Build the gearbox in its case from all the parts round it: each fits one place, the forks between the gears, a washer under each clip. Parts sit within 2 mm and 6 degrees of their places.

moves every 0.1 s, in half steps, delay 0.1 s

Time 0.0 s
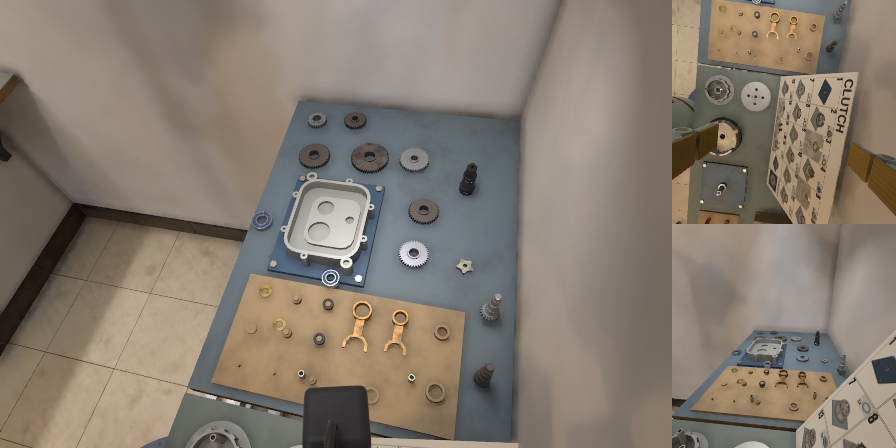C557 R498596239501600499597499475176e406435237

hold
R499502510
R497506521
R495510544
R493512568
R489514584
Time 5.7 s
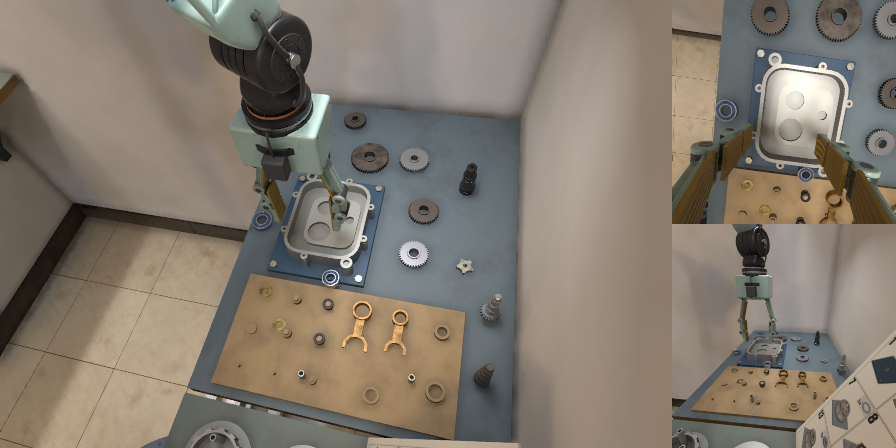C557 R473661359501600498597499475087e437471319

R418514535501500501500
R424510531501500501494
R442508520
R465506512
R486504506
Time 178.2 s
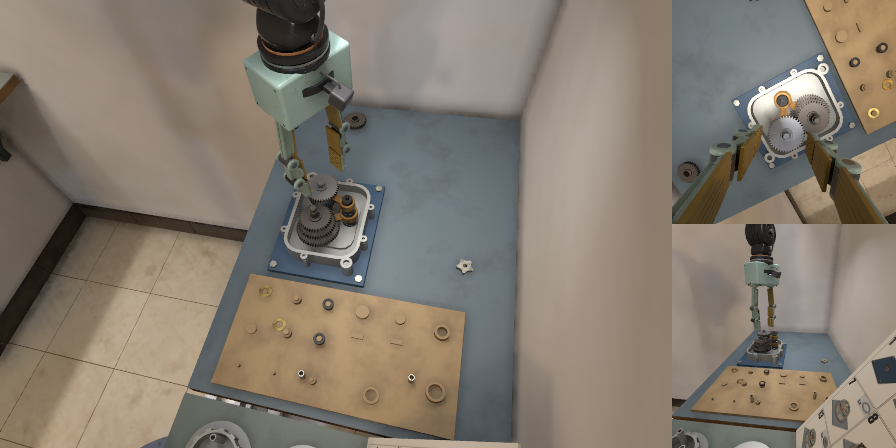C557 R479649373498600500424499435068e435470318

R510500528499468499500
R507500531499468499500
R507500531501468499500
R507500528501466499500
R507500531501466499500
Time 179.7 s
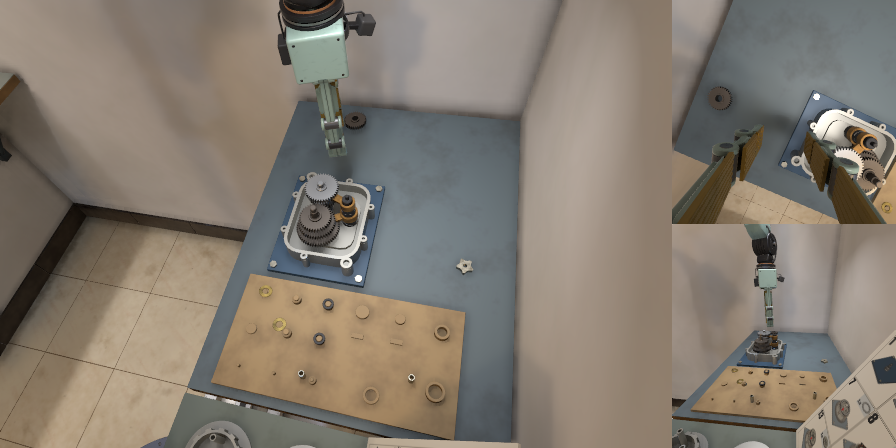C557 R487652397502600499504499400064e437482333

R508510536503468497500
R508510534501468499500
R506510535503466497500
R505512534503466497500
R506512532504468498500
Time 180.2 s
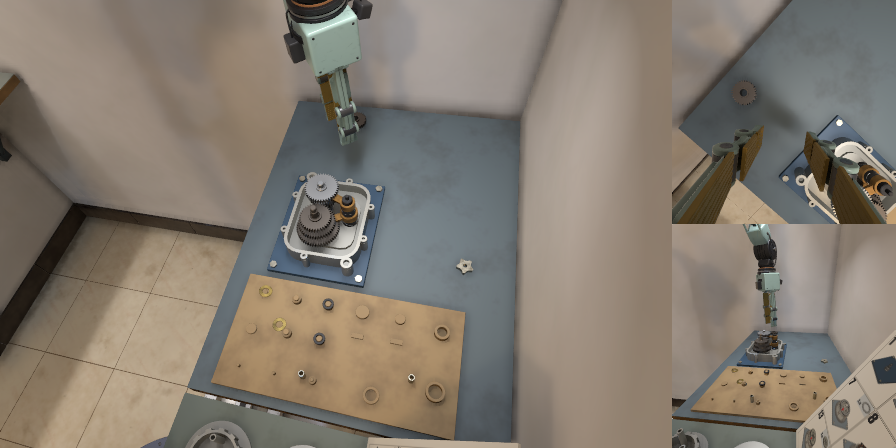C557 R489656408505600500538498408064e438487338

R509514535504468498500
R509512535503468497500
R509512538503468497500
R509516541501466499500
R511524545503466500500
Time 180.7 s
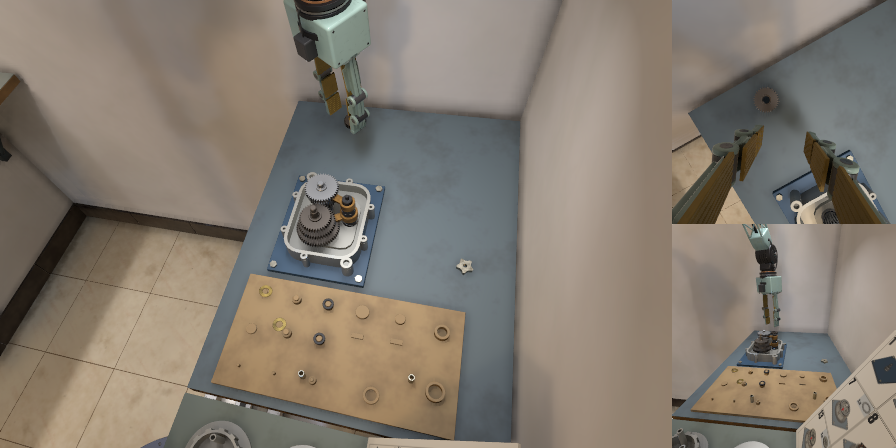C557 R492659417505600503565498424064e439493343

R511532548503468500497
R513538546504468498507
R514540547504468498500
R511536539504474498500
R505532531503482500500
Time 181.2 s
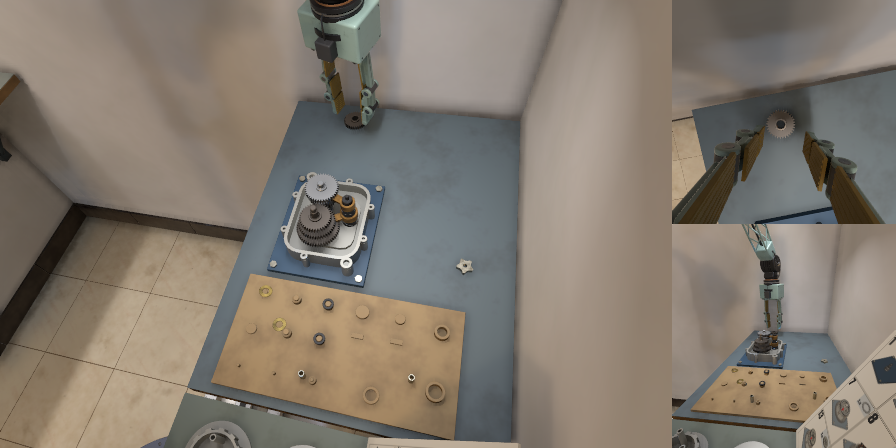C557 R496667429504600504583499445060e443505351

R501528517503490500500
R500524506
R501520501
R500518500
R500514500501500499500
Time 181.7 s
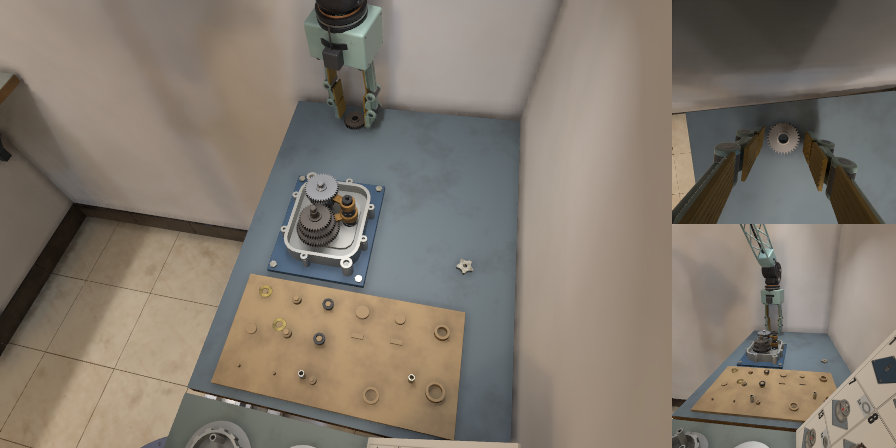C557 R496675433503600505588499452061e445512354

R500510500
hold
hold
hold
R500500500500500500491
hold
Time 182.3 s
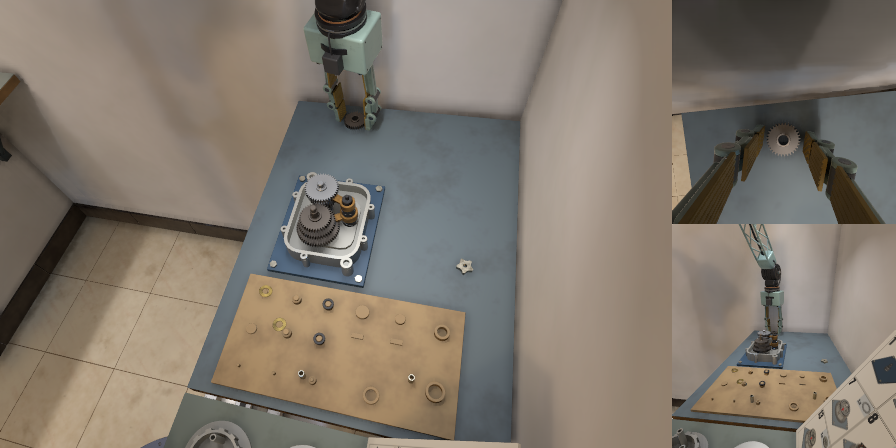C557 R496677433504600506588499452061e445513355

hold
hold
R500500500500500500484
hold
hold
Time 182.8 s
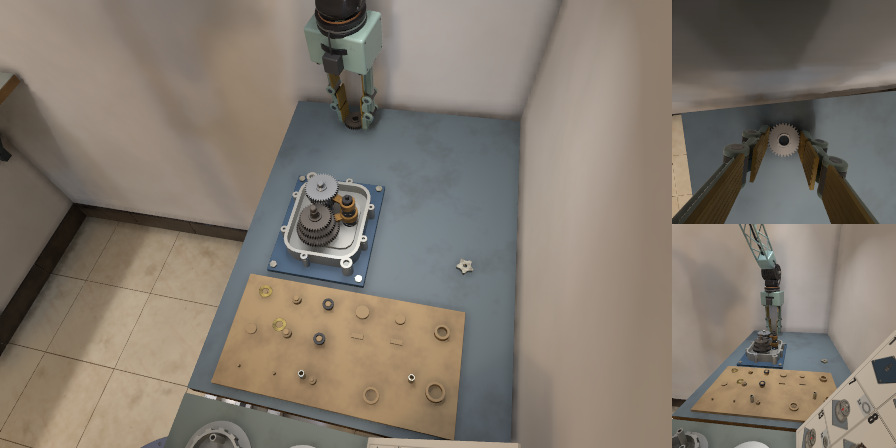C557 R497677433504600506588499452045e445513355

hold
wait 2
R500492500
R500484500
R500468497
R498456493
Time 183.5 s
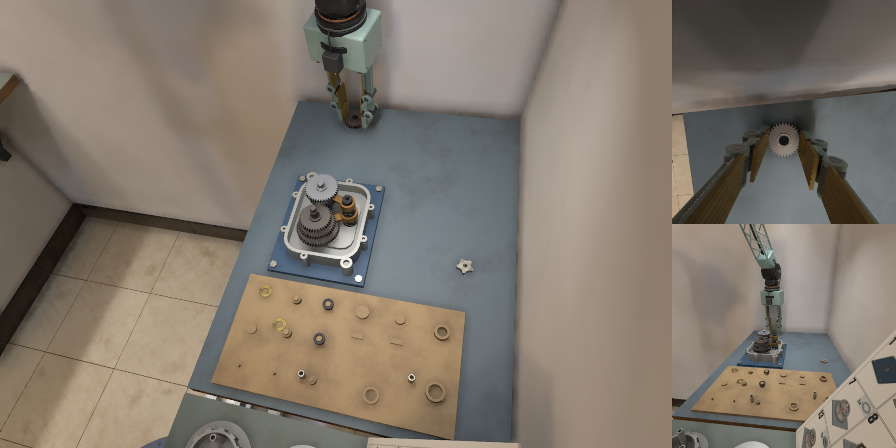C557 R496675433504600506588499452045e444512354

R493440481
R488432468
R486426455
R487428446
R483444434
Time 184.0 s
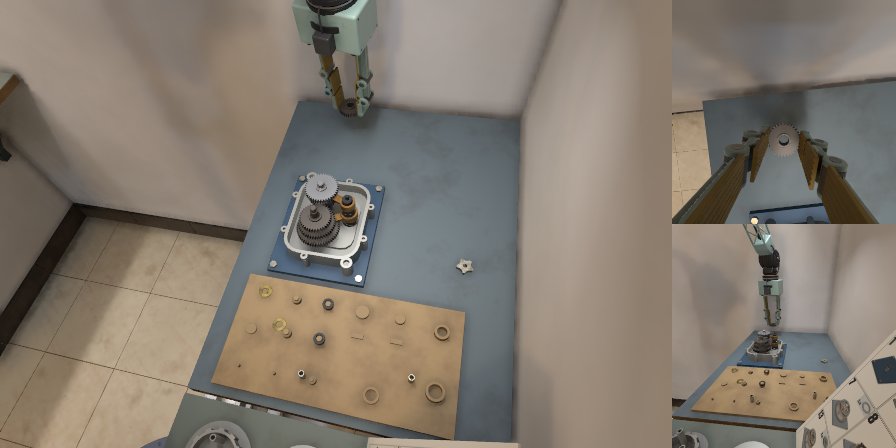C557 R494660427505600507588499452045e440498346

R480460426
R481476419496502502500
R482484415
R485486412497502503500
R485484409
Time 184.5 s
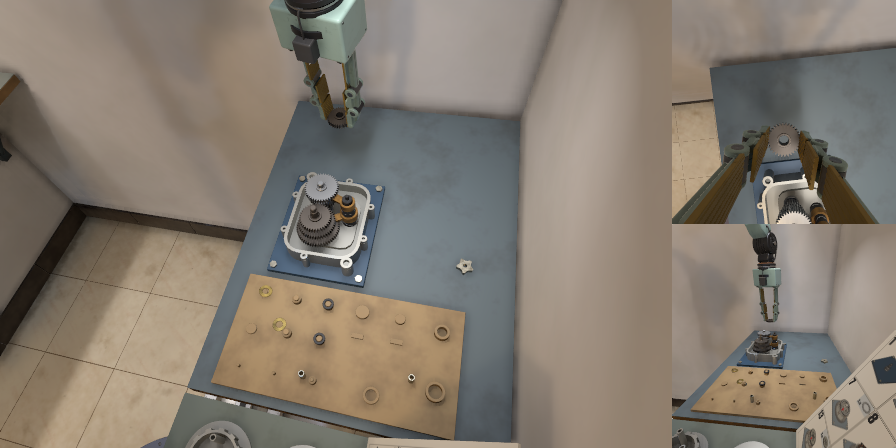C557 R489650407505600507588499452045e436481333

R483484407496502502500
R479490409
R478494413495502503500
R478498419
R478500422
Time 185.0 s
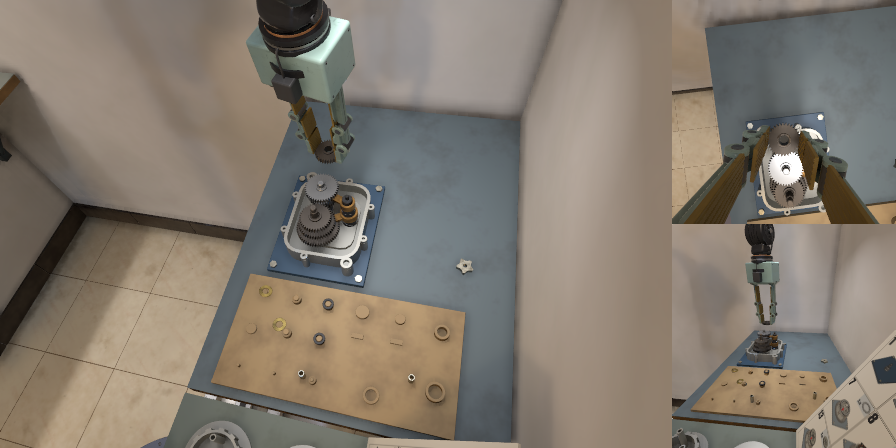C557 R484646383505600507587499451045e434470319

R478502422
R482502427
R482504439
R489506452
R494508468
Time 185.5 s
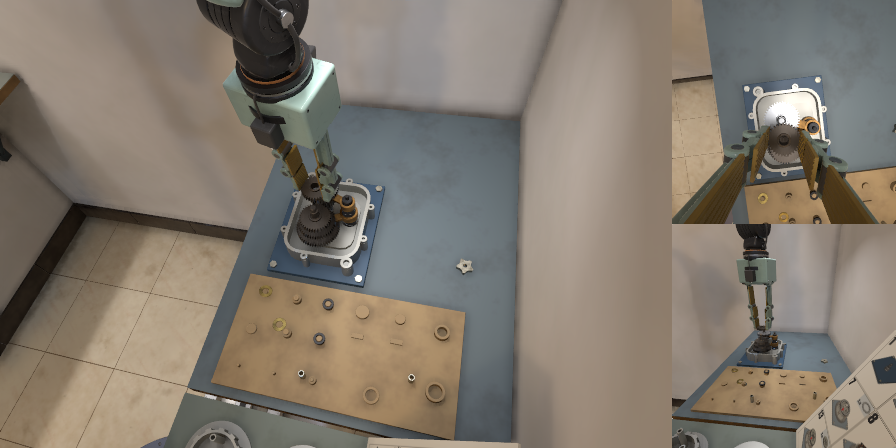C557 R479647363504600507587500450045e432463309

R496504480497500500500
R498500490
hold
hold
hold
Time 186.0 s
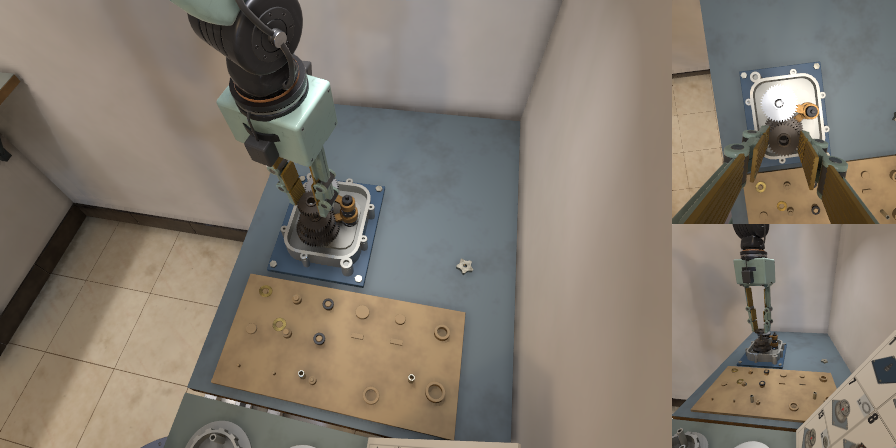C557 R478648358504600506587499450045e433462308

R500502500
R500504503
R500508503
R501512501
R500512500
